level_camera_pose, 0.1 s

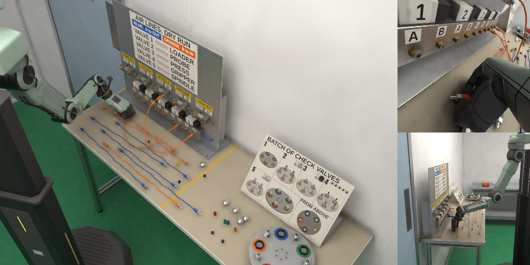R -404 1467 1637, 8 99 15, 88 0 -47, 6, tips 23 38 129, 24 73 131, 8 52 90, -13 48 80. Base. Camera 1464, 0 70 71, 100 0 0
R399867659508599515588500453006t500500500i500500500m500500500r500500500 B500500500

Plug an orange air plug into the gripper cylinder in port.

R399867659508599515588500453002t500502500i501495500
